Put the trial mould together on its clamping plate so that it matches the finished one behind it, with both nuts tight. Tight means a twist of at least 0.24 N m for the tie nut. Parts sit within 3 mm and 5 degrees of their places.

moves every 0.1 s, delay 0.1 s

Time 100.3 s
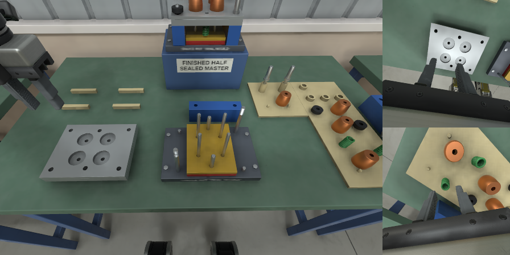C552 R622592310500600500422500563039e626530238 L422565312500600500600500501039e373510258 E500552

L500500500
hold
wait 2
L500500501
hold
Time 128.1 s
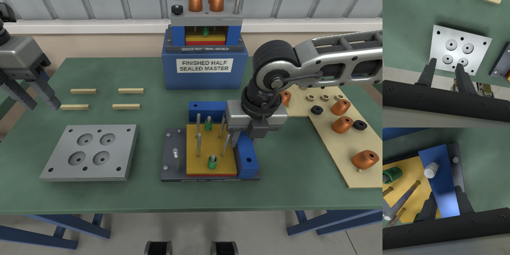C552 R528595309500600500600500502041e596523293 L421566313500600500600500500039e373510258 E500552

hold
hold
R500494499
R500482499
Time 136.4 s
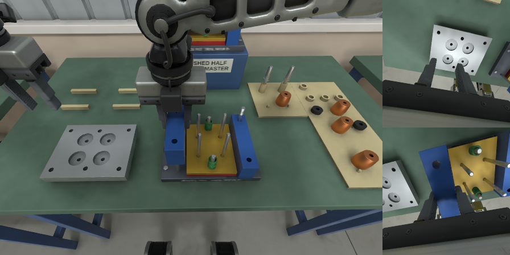C552 R488576309500600499600500502036e559510304 L421566313500600500600500500039e373510258 E500552

hold
hold
R500501500
R500506500
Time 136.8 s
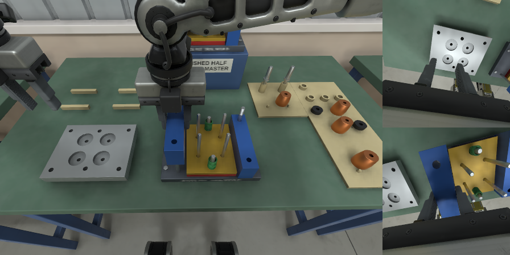C552 R488577309500600500600500502036e559510304 L421566313500600500600500500039e373510258 E500552

R500513500
R500518500
R500520500
R501519500
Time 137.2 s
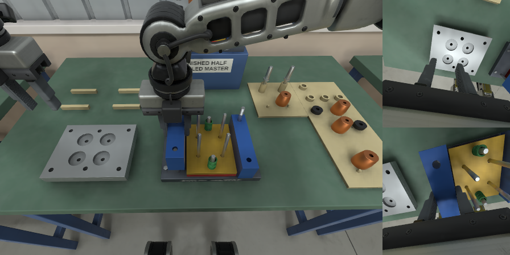C552 R488585309500600500600500502036e558514305 L421566313500600500600500500039e373510258 E500552

R500515500
R500510500
R500506500
R500503500
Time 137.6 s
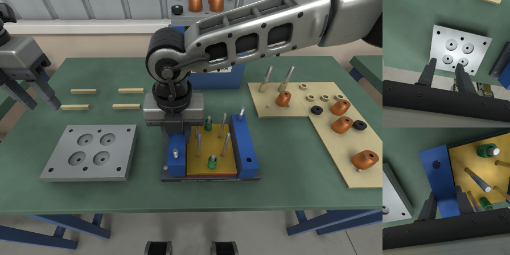C552 R488592309500600500600500502036e557517306 L421566313500600500600500500039e373510258 E500552

R500501500
R500500500
R500502500
R500504500
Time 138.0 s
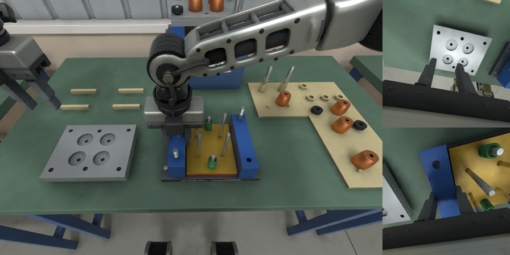C552 R488593309500600500600500502036e557518306 L421566313500600500600500500039e373510258 E500552

R500504500
R500502500
R500500500
hold
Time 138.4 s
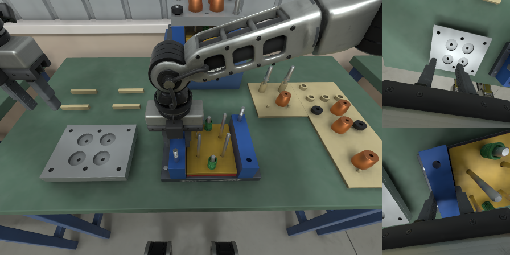C552 R488595309500600500600500502036e557519306 L421566313500600500600500500039e373510258 E500552

hold
R500501500500500500512
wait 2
R500500500
R500495500 L500500499500505500500
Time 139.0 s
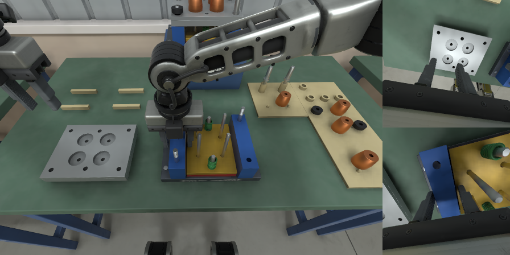C552 R488595309500600500600500502048e557519307 L421566313500600500600500500039e373510258 E500552

R500485500 L499500499500514501500
R496478500500500500510 L498501498500525501519
R489475502500500501500 L497504497501536502500
R474480505500500504500 L497506496501542502500
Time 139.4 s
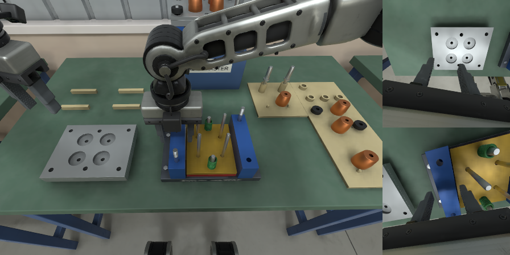C552 R485587310499600500600501502058e556515306 L420566312498600501593502465058e373512258 E500552

R456492507499500506500 L497507496501545502500
R445504509499500507500 L497508497502546502500e496506492
R442510510500499508500 L497509497502546502500e496506492
R448512509501500507500 L497509497502545501500e495509490
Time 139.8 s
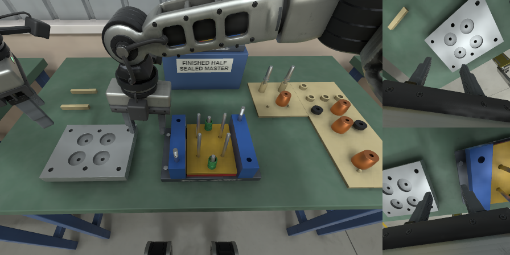C552 R464587313489599499599511502058e541520306 L419570310497600505550506413058e371515255 E500552

R459512507501500506500 L498509496502546500500e494511488
R472512505500500505500 L498509496503546500500e494511486
R486510503 L498510496503546500500
R495506501 L498510496503546500500
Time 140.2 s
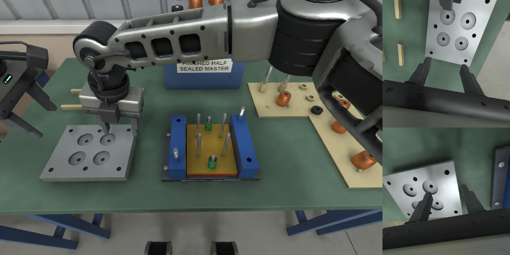C552 R451591316483599499599517502058e530525304 L418574309502599510483510402058e369519249 E500552

R498503500 L498511495502546499500
L498512494502546499500
L498512494502545499500
L497513493502546498500
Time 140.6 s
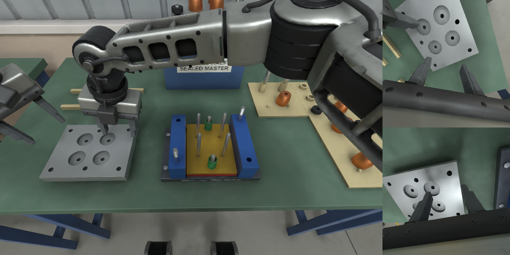C552 R450592316483598499598517502058e530526304 L417579306510599509424514436058e367525244 E500552

L497515493501546497500
L496519491501541498500
L494523490501531499500
L495522491500520499500
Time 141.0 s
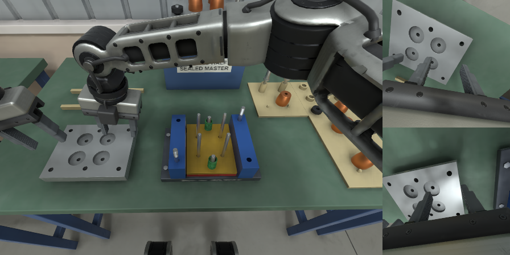C552 R450592316483598499598517502058e530526304 L415587302517599502402517490058e367528241 E500552

L497516494500509500500
L498509497
hold
hold
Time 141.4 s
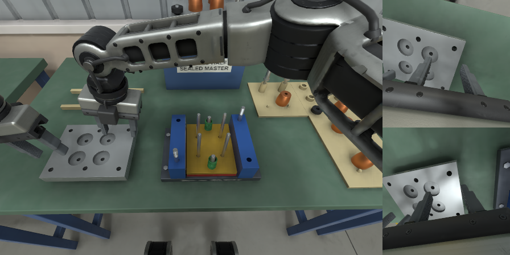C552 R450592316483598499598517502058e530526304 L414592301517598501402517498058e366529240 E500552

hold
R501507500 L501507501
R502515500 L501515501
R501518500 L501518501500501500500
R500516500 L500516501
